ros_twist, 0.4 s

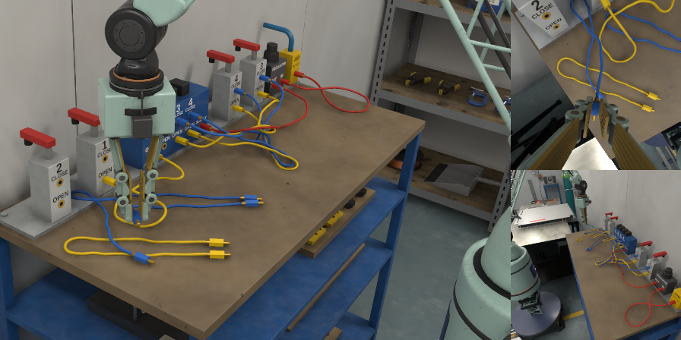R 681 302 125, 0 1 -100, -64 -77 -1, 15. Base. Camera -28 1145 823, 42 -77 -48, -85 -52 9

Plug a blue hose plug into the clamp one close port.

twist: {linear: {x: 0.080, y: -0.088, z: 0.082}, angular: {x: 0.00, y: 0.02, z: -1.67}}
gripper: {position: 0.000}
cmd_vel: {linear: {x: 0.000, y: 0.000}, angular: {z: 0.000}}
